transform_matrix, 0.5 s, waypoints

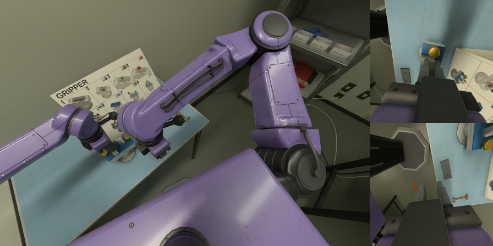R 278 -10 188, 0 0 -100, 96 27 0, 30. L 407 166 115, 0 2 -100, 96 29 0, 15. Camera 110 -29 628, 45 -22 -87, -44 -90 0
right matrix: -0.273 0.962 0.000 0.278 0.962 0.273 0.002 -0.010 0.002 0.000 -1.000 0.188; gripper: 0.030
left matrix: -0.289 0.957 -0.003 0.407 0.957 0.289 0.017 0.166 0.017 0.002 -1.000 0.115; gripper: 0.015

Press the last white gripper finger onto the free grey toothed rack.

right matrix: -0.273 0.962 0.000 0.279 0.962 0.273 0.002 -0.010 0.002 0.000 -1.000 0.188
left matrix: -0.289 0.957 -0.003 0.406 0.957 0.289 0.014 0.166 0.015 0.001 -1.000 0.118; gripper: 0.000
